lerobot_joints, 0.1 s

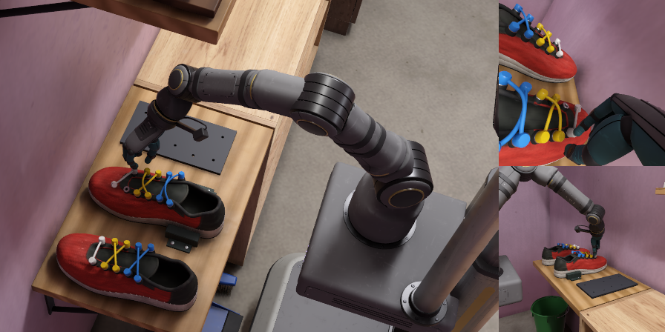R joints -23 37 -34 98 73 47 -99, 548 50 95, -1 -1 -100, 70 71 -2, 7, tips 13 25 104, 13 52 106, 5 37 62. Torso joints 458. Base. Camera 217 901 1515, 7 -54 -84, -95 -30 11
{"j1.pos": -22.7, "j2.pos": 37.2, "j3.pos": -34.1, "j4.pos": 98.4, "j5.pos": 72.8, "j6.pos": 47.4, "j7.pos": -98.7, "grip.pos": 8, "thumb_x.pos": 12.7, "thumb_y.pos": 25.3, "thumb_z.pos": 104.1, "index_x.pos": 13.1, "index_y.pos": 52.3, "index_z.pos": 105.5, "middle_x.pos": 4.9, "middle_y.pos": 36.5, "middle_z.pos": 61.9, "t1.pos": 458.2, "forward.pos": 0.0, "left.pos": 0.0, "turn_left.pos": 0.0}

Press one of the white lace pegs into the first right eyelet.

{"j1.pos": -22.5, "j2.pos": 37.6, "j3.pos": -33.7, "j4.pos": 98.5, "j5.pos": 73.3, "j6.pos": 47.0, "j7.pos": -99.3, "grip.pos": 8, "thumb_x.pos": 12.7, "thumb_y.pos": 24.8, "thumb_z.pos": 104.7, "index_x.pos": 12.8, "index_y.pos": 53.6, "index_z.pos": 105.7, "middle_x.pos": 4.9, "middle_y.pos": 36.6, "middle_z.pos": 61.2, "t1.pos": 458.0, "forward.pos": 0.1, "left.pos": -0.1, "turn_left.pos": 0.0}
